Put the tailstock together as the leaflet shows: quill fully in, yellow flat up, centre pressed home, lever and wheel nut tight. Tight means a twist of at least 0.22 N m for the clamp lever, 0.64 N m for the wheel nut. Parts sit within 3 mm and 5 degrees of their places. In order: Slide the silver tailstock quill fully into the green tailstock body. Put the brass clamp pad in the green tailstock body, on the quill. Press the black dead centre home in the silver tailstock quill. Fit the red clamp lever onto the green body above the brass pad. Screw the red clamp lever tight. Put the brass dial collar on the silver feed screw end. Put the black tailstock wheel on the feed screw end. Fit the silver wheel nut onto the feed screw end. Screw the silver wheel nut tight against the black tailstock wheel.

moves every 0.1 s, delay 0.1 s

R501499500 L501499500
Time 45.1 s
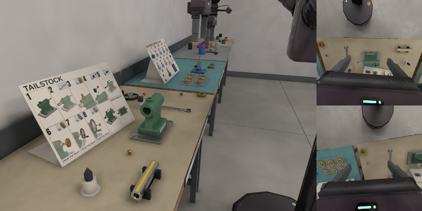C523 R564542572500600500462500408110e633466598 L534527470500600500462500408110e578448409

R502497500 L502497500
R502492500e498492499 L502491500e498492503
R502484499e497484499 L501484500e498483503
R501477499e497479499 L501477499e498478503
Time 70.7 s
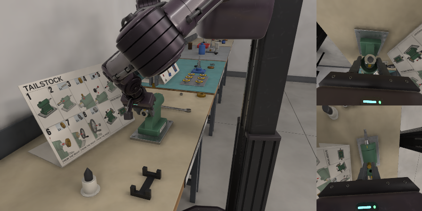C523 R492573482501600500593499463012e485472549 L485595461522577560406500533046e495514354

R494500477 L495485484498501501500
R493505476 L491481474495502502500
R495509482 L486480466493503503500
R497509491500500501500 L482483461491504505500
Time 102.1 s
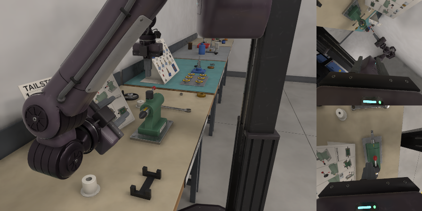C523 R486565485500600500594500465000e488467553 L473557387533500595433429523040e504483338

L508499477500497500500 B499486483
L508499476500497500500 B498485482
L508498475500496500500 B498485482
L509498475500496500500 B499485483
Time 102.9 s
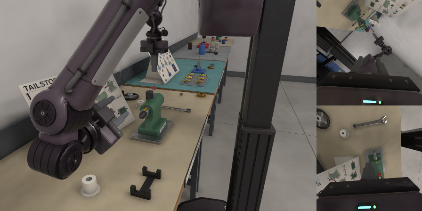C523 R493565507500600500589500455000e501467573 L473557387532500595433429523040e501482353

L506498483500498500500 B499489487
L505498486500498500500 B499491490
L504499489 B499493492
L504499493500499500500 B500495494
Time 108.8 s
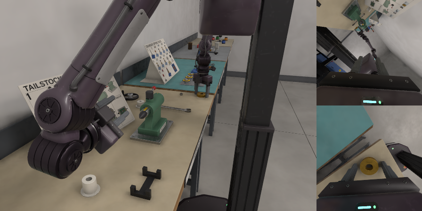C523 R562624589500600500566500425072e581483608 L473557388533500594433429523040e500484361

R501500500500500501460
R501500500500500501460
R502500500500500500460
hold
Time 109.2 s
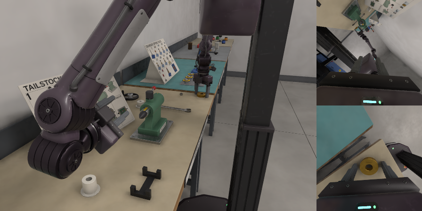C523 R562624589500600500566501425072e581483608 L473557388533500594433429523040e500484361

R500500500500500500460
R500500500500500500460
R501499500500500500490
R501497500500500500490
R501494500500500500490
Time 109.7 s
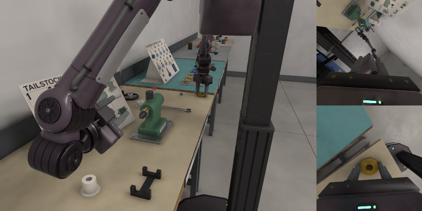C523 R562624589500600501566501425052e581483608 L473557388533500594433429523040e500484361

R500487500
R501481501
R501481500
R501485500
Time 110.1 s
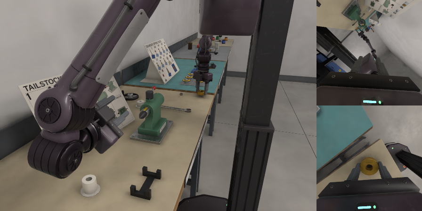C523 R562620589500600501566500425052e585479607 L473557388533500594433429523040e500484361

R501492500
hold
hold
R499495498498501501500
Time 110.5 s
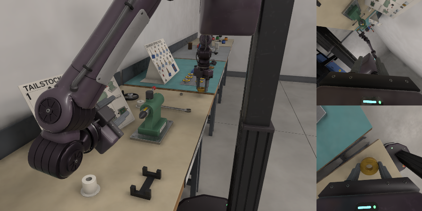C523 R562615589500600501566500425052e588476606 L473557388533500594433429523040e500484361

R497490495495501501500
R492484489490501502500
R487480482486502503500
R482480477484502503500
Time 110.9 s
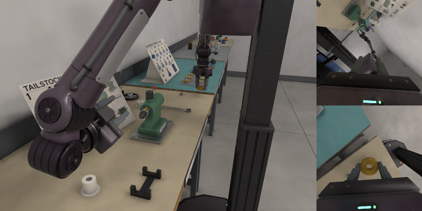C523 R561612587499600495565497424052e591473605 L473557388533500594433429523040e500484361

R477482473483502503500
R474486470482502504500
R474489469481502504500
R474491469482502504500
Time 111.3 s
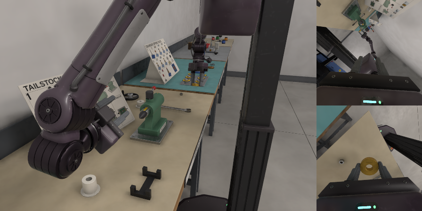C523 R550604575492594467563479425052e592472605 L473557388533500594433429523040e500484361

R475492469482503504500
R475493470482503504500
R475493469482502504500
R475494469482502504500
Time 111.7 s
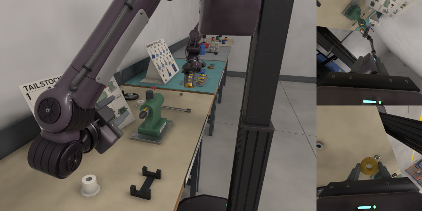C523 R538600561486581443562462431052e586477607 L473557388533500594433429523040e500484361

R475495469482502504500
R476495469482502504500
R477494470482503504500
R477493470482503504500
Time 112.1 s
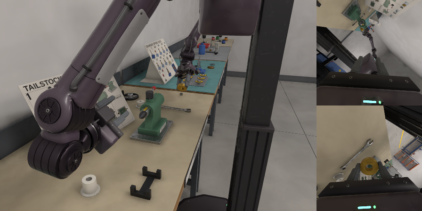C523 R527598547480561424563448442052e576486608 L473557388533500594433429523040e500484361

R477494470482502504500
R476495470482502504500
R477495470482503504500
R478494469482503504500
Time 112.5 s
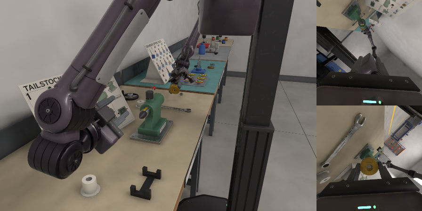C523 R516596534474537411564437456052e567497607 L473557388533500594433429523040e500483361

R480495469482503503500
R482495470483502503500
R485494473486502503500e489530483
R490496478491502502500
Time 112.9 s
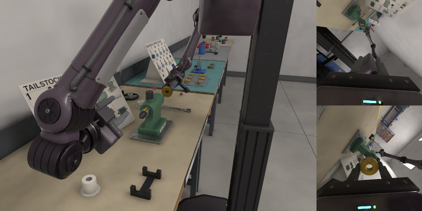C523 R506594520470510405566430471052e561512600 L473557388533500594433429523040e500483361

R494498484495501501500
R497499491497501501500
R499499496499500501500
R500499499
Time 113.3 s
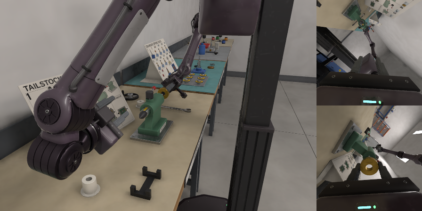C523 R502593512468500405567429477052e559519596 L473557388533500594433429523040e500483361

hold
hold
R501499499
R501500497
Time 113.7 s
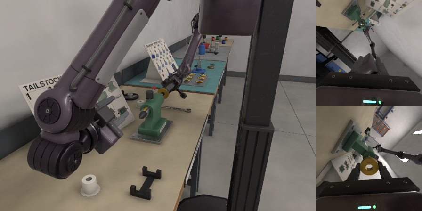C523 R502593512468500405567430477052e558519596 L473557388533500594433429523040e500483361

R500500494
R499499492
R498499490
R497499489
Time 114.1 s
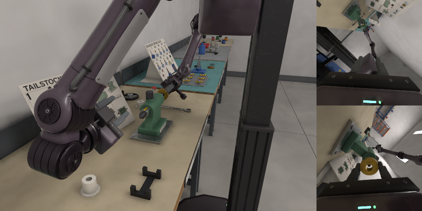C523 R501593509468500405567430477052e558520595 L473557388533500594433429523040e500483361

R496499489
R496499489
R498499489
R498499490
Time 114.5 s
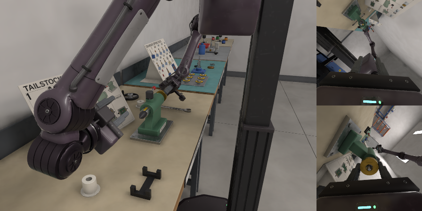C523 R499593503468500405567430477052e556522594 L473557388533500594433429523040e500483361

R498499490
R498499490
R497499490
R497499489
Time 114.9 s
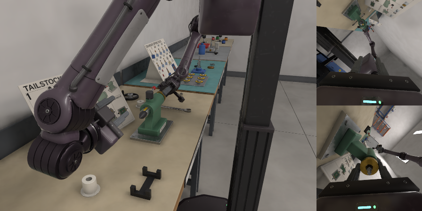C523 R498593499468500405567430477052e555523592 L473557388533500594433429523040e500483361

R498499492
R499499495
R500499496499500500500
hold
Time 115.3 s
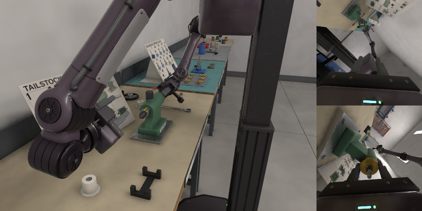C523 R497593496468500405567430477052e554524591 L473557388533500594433429523040e500483361

hold
hold
R500500496499500500518
hold
hold
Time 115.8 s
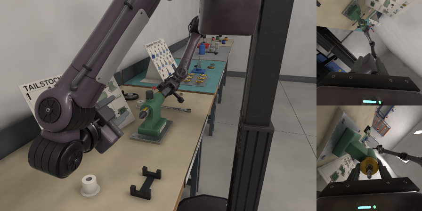C523 R497593496468500405567429477052e554524591 L473557388533500594433429523040e500484361

hold
hold
R501499501
R502499505
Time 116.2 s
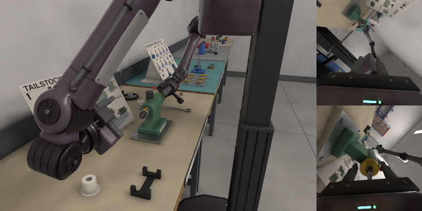C523 R496593495468500405567429477070e553525590 L472557387533500594433429523040e500484361

R504499509
R506500515503499500500
R507500522506498501500
R507501530509497501500
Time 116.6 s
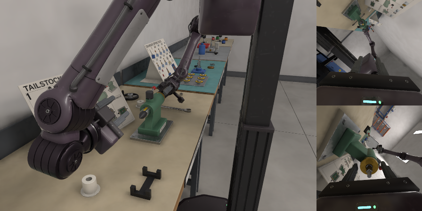C523 R497593497468500405567429477070e554523592 L473557388533500594433429523040e500483360

R506501535513495501500e495469520
R503501538517493501500
R499500538518493501500
R496500538518493501503
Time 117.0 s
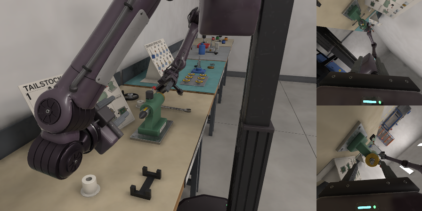C523 R499594511473516405570435469070e553510600 L473557388533500594433429523040e500484360

R492500538518493501500
R488500536518492501494
R485500535518492501500
R483499535518493501487
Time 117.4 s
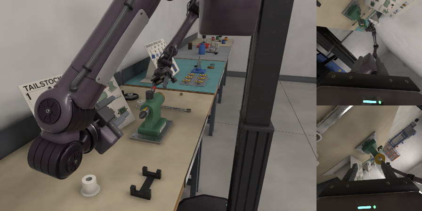C523 R496594527482542411574446460070e552498605 L473557388533500594433429523040e500484360

R482498535518493501500
R480499534518493501495e481484499
R478500532518493501500e477484496
R477500531518493501496
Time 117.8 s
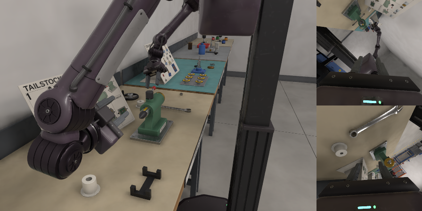C523 R488594543491564424579459455055e547490606 L473557388533500594433429523040e500484360

R475500531518493501500
R474500531518493501496
R475500530518493501500
R475500529518493501500
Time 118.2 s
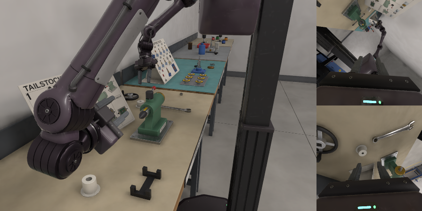C523 R476594558497584446585474455047e537485603 L472557388533500594433429523040e500483361

R474501529519493501500
R474504528519493501500
R473508527518493502500
R476513525517493502503
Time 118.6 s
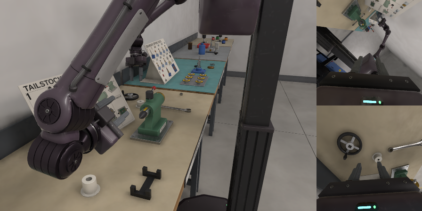C523 R464595571500596471590487459047e524482597 L473557388533500594433429523040e500483361

R480517521517494501500e476516478
R487520516514495501500e482520481
R494519510509497501496
R498514505505499501500
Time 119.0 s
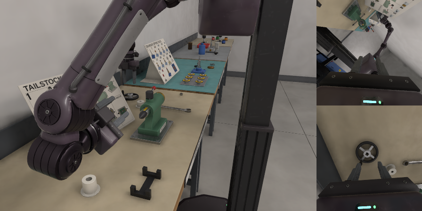C523 R455601579500600493594497465050e514486589 L473557388533500594433430523040e501483360

R501509502
R501504501501500500506
hold
hold
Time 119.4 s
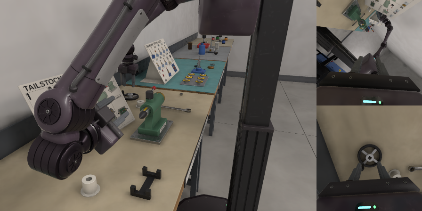C523 R453606582500600500594500467046e512489586 L473557388533500594433429523040e501483360

R502500500
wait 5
R502499501
hold
hold
hold
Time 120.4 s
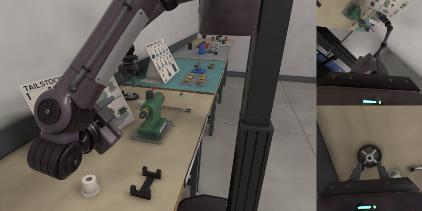C523 R454607582500600500594500467046e512489586 L473557388533500594433429523040e500483360

R502502501
R502506501499499501500
R503512501
R503517503500499500500
R503520503
